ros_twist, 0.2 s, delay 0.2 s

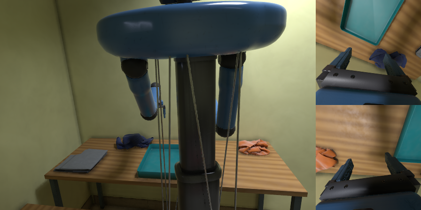R 445 -230 222, 0 0 -100, 0 100 0, 94. L 602 109 288, 0 0 -100, 0 100 0, 94. Base. Camera -796 174 746, 97 -5 -25, -7 -100 -7

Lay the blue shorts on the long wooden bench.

right_twist: {linear: {x: 0.000, y: 0.000, z: 0.000}, angular: {x: 0.00, y: 0.00, z: 0.00}}
right_gripper: {position: 0.094}
left_twist: {linear: {x: 0.000, y: 0.000, z: 0.000}, angular: {x: 0.00, y: 0.00, z: 0.00}}
left_gripper: {position: 0.094}
cmd_vel: {linear: {x: 0.017, y: 0.037}, angular: {z: -0.14}}
